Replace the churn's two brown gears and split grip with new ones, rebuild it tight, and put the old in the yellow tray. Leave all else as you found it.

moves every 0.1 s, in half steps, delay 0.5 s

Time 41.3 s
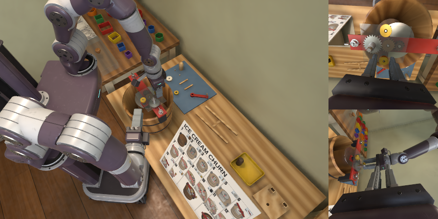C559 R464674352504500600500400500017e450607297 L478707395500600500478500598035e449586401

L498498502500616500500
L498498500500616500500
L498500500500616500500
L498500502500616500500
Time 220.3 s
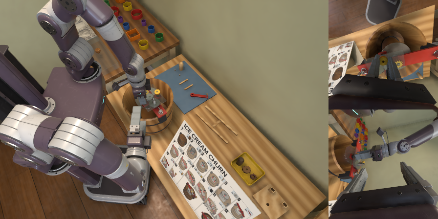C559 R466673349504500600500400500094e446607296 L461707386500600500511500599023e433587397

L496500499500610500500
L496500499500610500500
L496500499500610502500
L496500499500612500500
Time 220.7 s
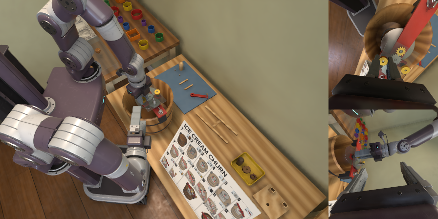C559 R466673349504500600500400500094e446607296 L461707386500600500581500559023e433587397

L496500499498612500500
L496500499500610502500
L496500499500612500500
L496500499498612500500
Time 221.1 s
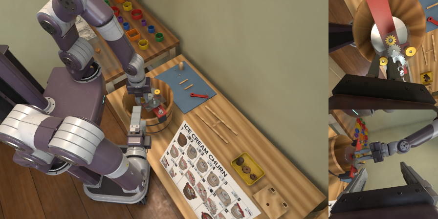C559 R466673349504500600500400500094e446607296 L462707386500600500598500481023e433587397

L496500499500586500500
L496500499500542500500
hold
hold
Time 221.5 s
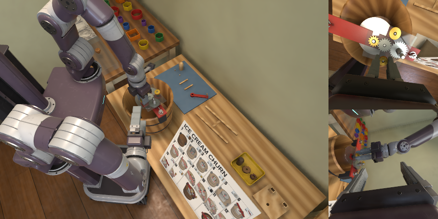C559 R466673349504500600500400500094e446607296 L462707386500600500551500414023e433587397

L496500499500498500515
L496500499500498500512
hold
hold
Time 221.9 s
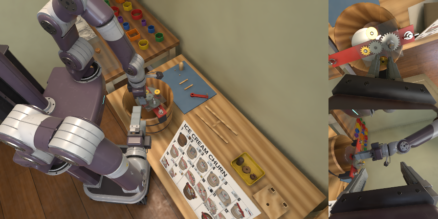C559 R466673349504500600500400500094e446607296 L462707386500600500503500400023e433587396

L498498502500492500500
L498498502500454500500
L498498500500412500500
L498498500500392500500
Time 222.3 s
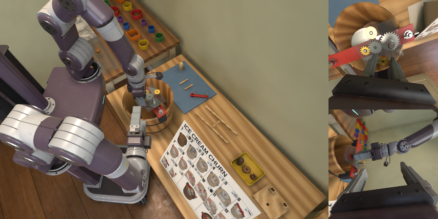C559 R465673348504500600500400500094e446607296 L461707386500600500503500400035e433587396

L498498502500390500500
L498500502500390500500
L498500500500388500500
L498498500500388500500
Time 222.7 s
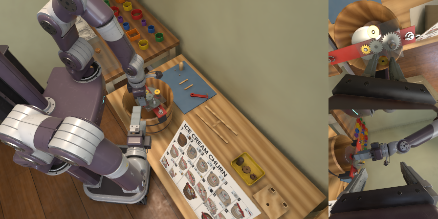C559 R466673348504500600500400500094e446607296 L461707386500600500527500404035e433587396

L498498502500388500500
L498500502502390500500
L498500502502390500500
L498498500500390500500
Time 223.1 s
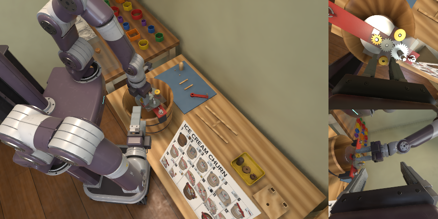C559 R465673348504500600500400500094e446607296 L461707386500600500589500454035e434587396

L498498500500390500500
L498498502500388500500
L498500502500390500500
L498500502500390500500
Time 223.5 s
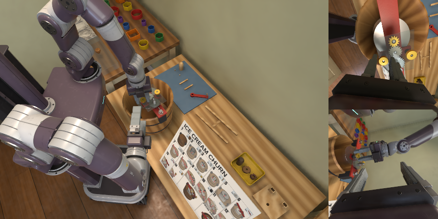C559 R465673348504500600500400500094e446607296 L461707386500600500593500536035e434587396

L498498500500388500500
L498498500500390500500
L498498502500388500500
L498498502500388500500
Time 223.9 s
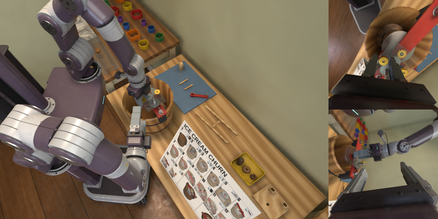C559 R466673348504500600500400500094e446607296 L461707386500600500537500593035e434587396

L498498500500390500500
L498498500500388500500
L498500502500390500500
L498500502502390500500
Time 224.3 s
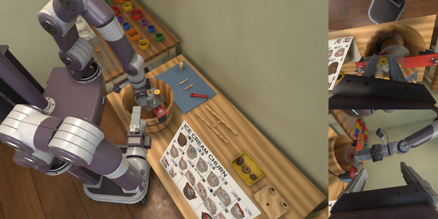C559 R466673348504500600500400500094e446607296 L461707385499600500455500589035e434587396

L498498502502390500500
L498498500500388498500
L498498500500398498500
L498498502500434500500
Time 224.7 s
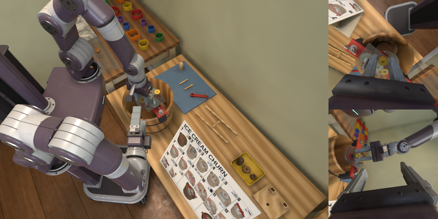C559 R466673348504500600500400500094e446607296 L462707385499600500404499527035e434587396

hold
hold
hold
L498498500500500500465
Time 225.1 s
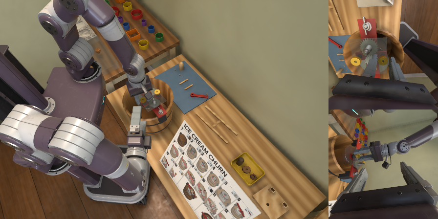C559 R466673348504500600500400500094e446607296 L462707386500600500415499447035e434586396

hold
hold
hold
L496500501500526500500
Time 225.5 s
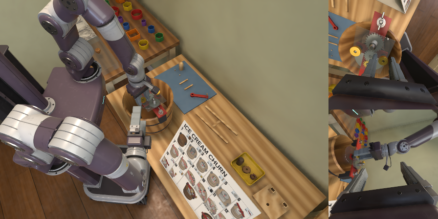C559 R466673348504500600500400500094e446607296 L462707386499600499427499432035e434586396

L496500501500570500500
L496500501500600500500
L496500501500612500500
L496500499500612500500
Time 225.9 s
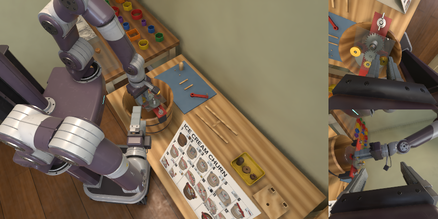C559 R466673348504500600500400500094e446607296 L462707386499600499427499432023e434586396

L498500502498612500500
L498500500498612500500
L498500500500612500500
L498500500500612500500
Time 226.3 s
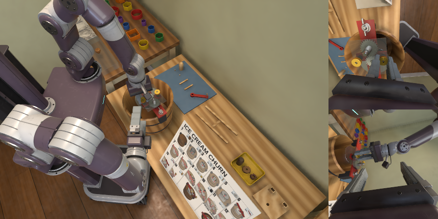C559 R466673348504500600500400500094e446607296 L462707386499600500401499489023e434586396

L498500500498612500500
L498500500498610500500
L498500500498610500500
L498500500498612500500
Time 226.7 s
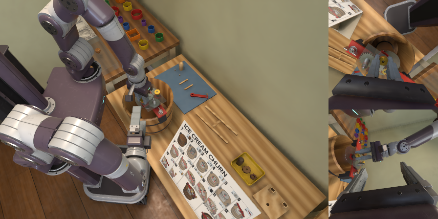C559 R465673349504500600500400500094e446607296 L462707385499600500426499567023e434587396

L498500500498612500500
L498500500498610500500
L498500500498610500500
L498500500498610500500
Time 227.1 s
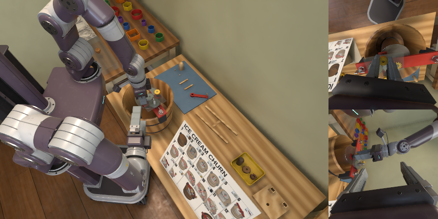C559 R466673348504500600500400500094e446607296 L461707386499600500500500600023e434587396

L498500500498612500500
L498500500498612500500
L498500500500612500500
L498500500500610500500
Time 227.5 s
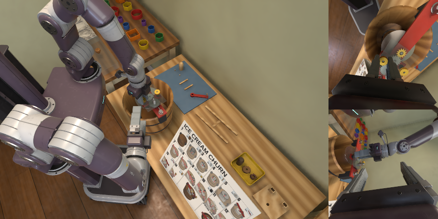C559 R465673349504500600500400500094e446607296 L461707386500600500574500567023e434587396

L498500498500610500500
L498500498500610500500
L496498499498612500500
L496498499498610500500
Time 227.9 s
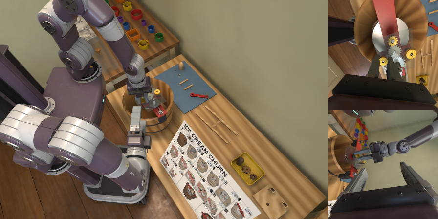C559 R465673349504500600500400500094e446607296 L462707386500600500599500490023e434587396

L496498499500612500500
L496500499500588500500
L496498499498542500500
hold
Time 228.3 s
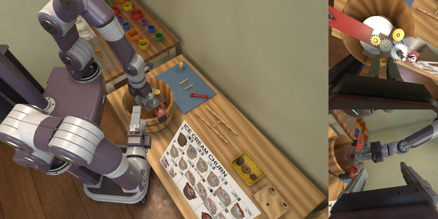C559 R466673349504500600500400500094e446607296 L462707386500600500560500420023e434587396

hold
hold
L496498499500498502515
L496498499500498502512
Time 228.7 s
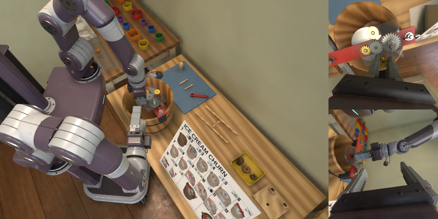C559 R466673349504500600500400500094e446607296 L462707386500600500504500400023e434587396

hold
hold
L500500500500476500500
L500500502500432500500
L498500502500400498500
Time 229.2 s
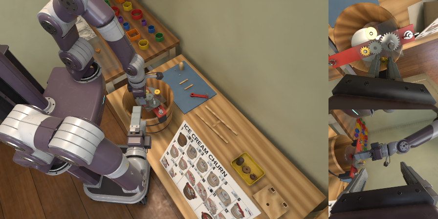C559 R466673349504500600500400500094e446607296 L462707386499600500503500400038e434587396

L498500500500390498500
L498498500500388500500
L498498502500388500500
L498498502502390500500
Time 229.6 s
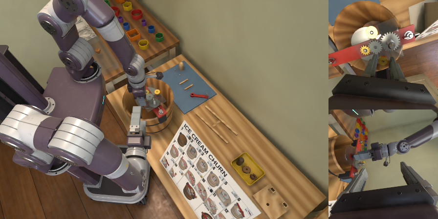C559 R466673348504500600500400500094e446607296 L462707386499600500517500402035e434587396

L498500502500388500500
L498500500500388500500
L498498502500388500500
L498498502500388500500
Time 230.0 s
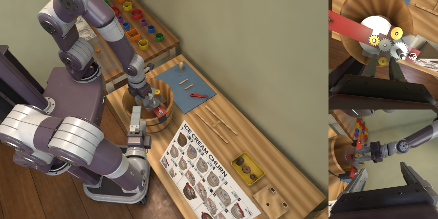C559 R465673348504500600500400500094e446607296 L462707386500600500584500446035e434587396

L498500500500390500500
L498500500500390502500
L498498500500388500500
L498498500500388500500
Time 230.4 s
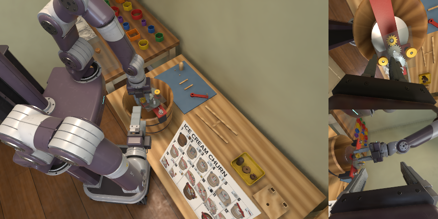C559 R466673348504500600500400500094e446607296 L461707386500600500597500526035e434587396

L498498500500388500500
L498498500500390500500
L498498502500388500500
L498498502500388500500
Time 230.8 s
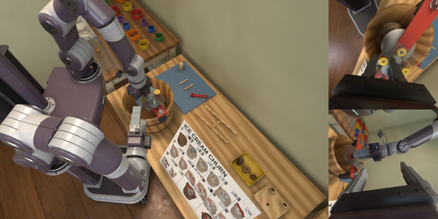C559 R466673348504500600500400500094e446607296 L462708385499600500546500589035e434587396

L498498502500390500500
L496498501500390500500
L496498499500390500500
L498498500500390500500
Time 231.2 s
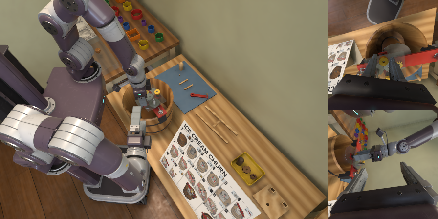C559 R466673348504500600500400500094e446607296 L462707385500600500465500594035e435587396

L498498502502390500500
L498500502502388500500
L498500502500390500500
L498498502500416500500
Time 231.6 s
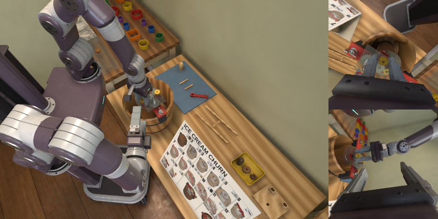C559 R466673348504500600500400500094e446607296 L462707385499600500407500536035e434586396

L498498502500458498500
hold
L498498500500500500500
hold
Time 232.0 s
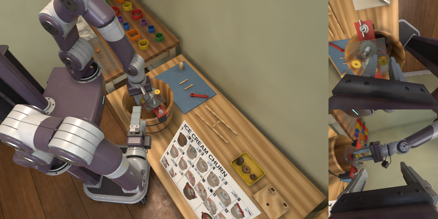C559 R466673348504500600500400500094e446607296 L462707385499600500410499456035e435587396

hold
L498500502500500500465
hold
hold
